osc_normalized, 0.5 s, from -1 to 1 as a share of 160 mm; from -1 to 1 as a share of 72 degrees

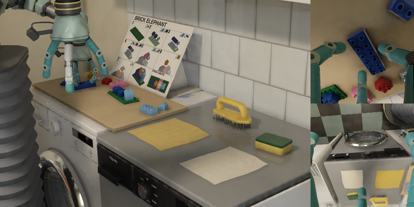R 400 -376 318, 0 0 -100, 0 100 0, 142, tips 0 -82 147, 71 41 147, -71 41 147. L 320 481 51, 0 0 -100, -47 88 0, 61, tips 0 38 147, 34 -19 147, -34 -19 147. Base. Camera 554 -1562 664, 3 94 -34, 100 -4 -3

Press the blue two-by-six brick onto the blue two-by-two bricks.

[0.002, 0.001, 0.000, 0.000, 0.000, 0.000, -1.00, 0.000, 0.000, 0.000, 0.000, 0.000, 0.000, 0.000, 0.000, 0.000, 0.003, 0.003, -0.037, 0.000, 0.000, 0.000, 0.13, 0.000, 0.000, 0.000, 0.000, 0.000, 0.000, 0.000, 0.000, 0.000, 0.000, 0.000, 0.000]
